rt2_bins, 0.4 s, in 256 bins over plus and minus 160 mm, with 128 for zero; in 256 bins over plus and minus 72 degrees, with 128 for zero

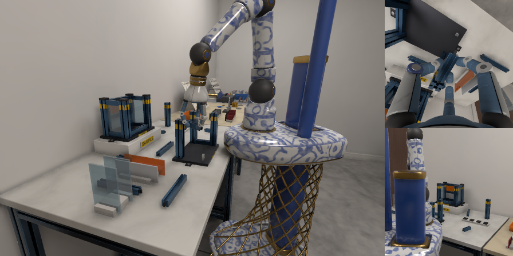R 387 88 162, 6 -9 -99, 55 83 -5, 28, tips 0 -19 147, 21 11 146, -19 13 147. Base. Camera 547 797 355, -20 -94 -28, -98 21 1

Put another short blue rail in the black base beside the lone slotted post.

0 129 127 82 128 128 128 232 128 128 128 128 128 128 128 128 128 128 128 128
